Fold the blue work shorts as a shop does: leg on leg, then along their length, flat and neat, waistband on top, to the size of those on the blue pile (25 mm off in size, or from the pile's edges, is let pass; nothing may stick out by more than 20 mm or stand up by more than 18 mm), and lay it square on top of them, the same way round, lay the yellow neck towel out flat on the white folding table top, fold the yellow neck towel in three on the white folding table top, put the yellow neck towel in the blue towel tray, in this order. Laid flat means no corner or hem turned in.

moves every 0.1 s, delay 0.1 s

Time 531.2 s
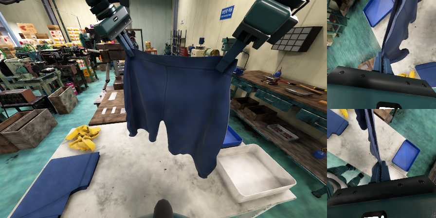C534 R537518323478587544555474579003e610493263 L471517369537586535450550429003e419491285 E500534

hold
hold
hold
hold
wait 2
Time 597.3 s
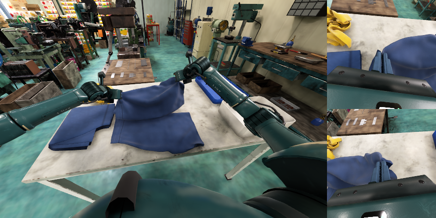C542 R520578403467563571590499543003e585572314 L437594385509562578599500488004e394554277 E485542

R497510520499504499500 L497510518499496501500
R497510521499504499500 L497510518499496500500
R497509519 L497509516499496500500
R497506512500502500500 L498505510
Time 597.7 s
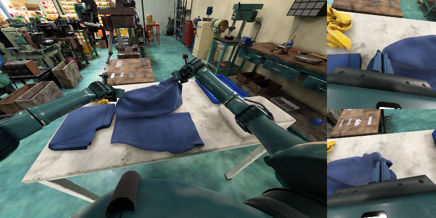C542 R519583412471564571593499538003e578572317 L436598393505564577600501493004e401556282 E485542

hold
R500499500 L499500500
hold
hold
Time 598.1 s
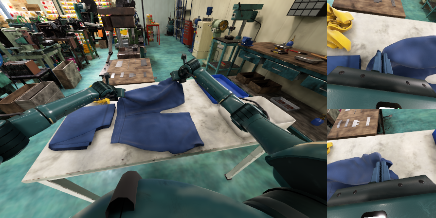C542 R518584415473564572593499536003e576571318 L435600395503564577600501495004e403556284 E485542

hold
L500499500
R501500501 L500499501
hold
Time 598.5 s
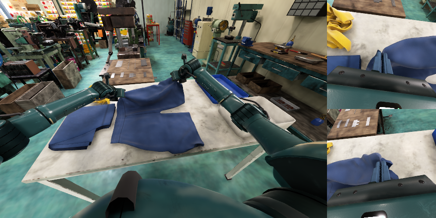C542 R518584415473564572593499536003e576571318 L435600395503564577600501495004e403556284 E485542

hold
hold
hold
R501497491501499500500 L501498494501501500500
R503494483502498501500 L502496487502503500500
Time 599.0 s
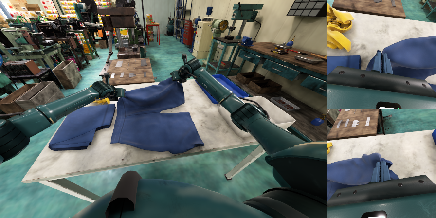C542 R518584415473564572593499536003e576571318 L435599395503564577600501495004e404556284 E485542

R504493477502497501500 L502494482502503500500
R504493475502496501500 L503493481502503499500
R504495474502496501500 L503495481502503499500e483497487
R504496473502497501500 L503496481502503500500
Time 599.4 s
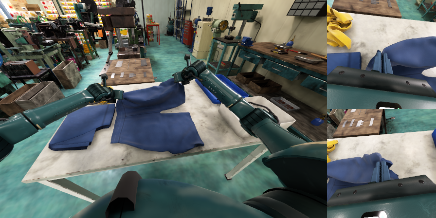C542 R520581405468561572591499541003e583573314 L436597388507561579600501491004e397557279 E485542

R504498473501497501500 L503498481502504500500
R504502472501496501500 L503502481501504500500
R505505471501496500500 L503504482501504500500
R505507470501496500500 L504505483501503500500
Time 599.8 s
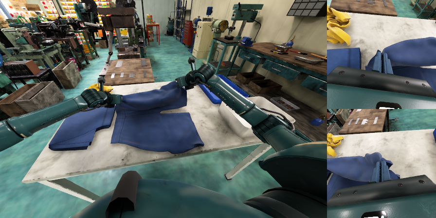C542 R522581394464559572589499545003e592576308 L438597380511559580599501486004e391557274 E485542

R505508470501496501500 L504505483501503499500
R504510470500497501500 L504507483501504499500
R503512471501497501500 L502507484501504500500
R502513474501496500500 L502508485501504500500
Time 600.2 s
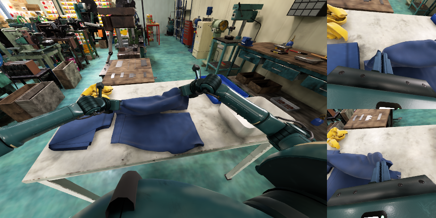C542 R524585381460558571587500549003e601577300 L439600373516558580598500481004e387559269 E485542

R503514477501496500500 L503509485501504500500
R504514480501496501500 L502510485501504500500
R503516481501496501500 L503510487501504500500
R503517482501496500500 L503510488501504499500e495503492
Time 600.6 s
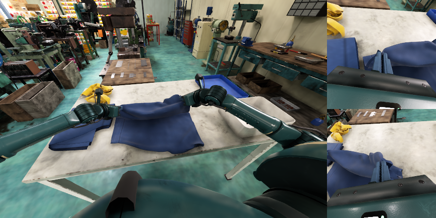C542 R525591372456556570584499554003e609577292 L440603367520557580597501475004e384561264 E485542

R503519483500496500500 L503511488501504499500
R503520485500496501500 L502512488502503500500
R502521485501496501500 L502513487502503500500
R503521484501497501500 L503512487501504500500
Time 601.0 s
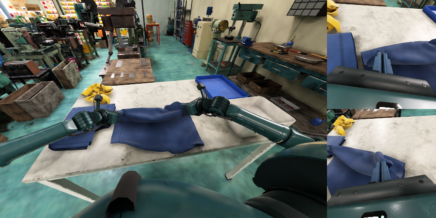C542 R526599365451555568581500559003e614576286 L441608362524555580596501471004e382563260 E485542

R502521484501496500500 L502511486500505500500
R502521484500495500500 L502512485500505500500
R502521486500495500500e508494492 L503512485500505499500
R503518489500496500500 L502510487500504500500
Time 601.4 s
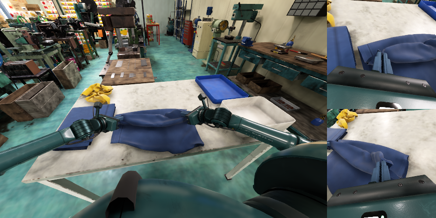C542 R527607358447555565577499563003e617575280 L442613356529554579593501464004e380566255 E485542

R502512493500497500500 L502506492500503500500
L501502497
hold
hold
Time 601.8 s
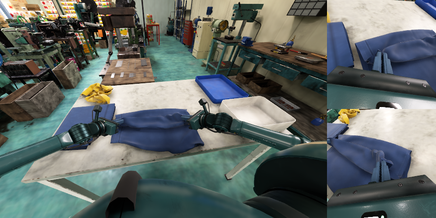C542 R528611356445554563575499566003e619574278 L443614353532554578592501461004e379566253 E485542

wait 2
R500500499 Le500497501
R501501496 L501501497
R501503492499499500500 L502501494
R501504490499499499500 L501502492499501501500
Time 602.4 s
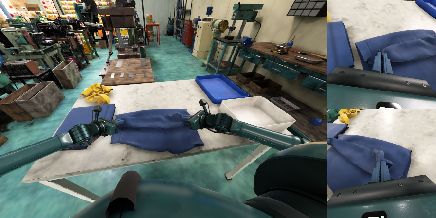C542 R528612355445554563575499566003e619574278 L443615353532554578592501461004e379566253 E485542

R502504489 L501503492
R502504489 L501503492499501500500
R501503490499499500500 L502503492499501500500
L501501495
